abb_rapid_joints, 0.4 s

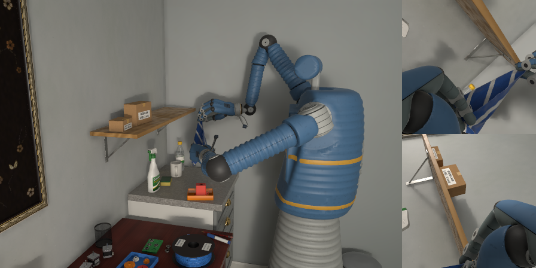R joints 149 11 -7 139 -28 79 -40, 681 -293 1288, 86 -15 -49, 46 65 61, 0, tips 27 66 199, 37 87 201, 7 81 200, -22 81 193. L joints 64 29 88 102 -20 12 -11, 617 -205 1110, -19 -96 -21, -98 19 0, 32, tips 26 -46 198, 37 -104 199, 7 -103 199, -22 -104 193. Torso joints 409. Camera 128 1709 1637, 26 -94 -21, -96 -27 0
T_ROB_R: MoveAbsJ [148.9,11.4,-7.4,139.5,-28.3,79.1,-40.4], vmax, fine, tool0;
T_ROB_R: g_MoveTo 0.0;
T_ROB_R: Set_thumb [26.9,66.2,198.8];
T_ROB_R: Set_index [36.7,86.6,201.3];
T_ROB_R: Set_middle [7.0,81.3,199.7];
T_ROB_R: Set_ring [-21.9,80.5,193.5];
T_ROB_L: MoveAbsJ [64.4,29.4,88.3,102.2,-20.1,11.7,-10.7], vmax, fine, tool0;
T_ROB_L: g_MoveTo 31.8;
T_ROB_L: Set_thumb [26.5,-45.8,197.8];
T_ROB_L: Set_index [36.9,-103.7,199.3];
T_ROB_L: Set_middle [7.0,-103.4,199.3];
T_ROB_L: Set_ring [-22.1,-104.5,193.5];
Set_torso [408.9];

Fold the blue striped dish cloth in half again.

T_ROB_R: Set_thumb [29.6,95.3,187.4];
T_ROB_R: Set_index [36.4,66.6,193.2];
T_ROB_R: Set_middle [7.9,72.8,195.4];
T_ROB_L: MoveAbsJ [64.4,29.0,89.0,100.3,-20.4,8.7,-10.5], vmax, fine, tool0;
T_ROB_L: g_MoveTo 31.7;
T_ROB_L: Set_thumb [26.2,-45.5,197.9];
T_ROB_L: Set_index [36.9,-103.9,199.4];
T_ROB_L: Set_middle [7.0,-103.7,199.1];
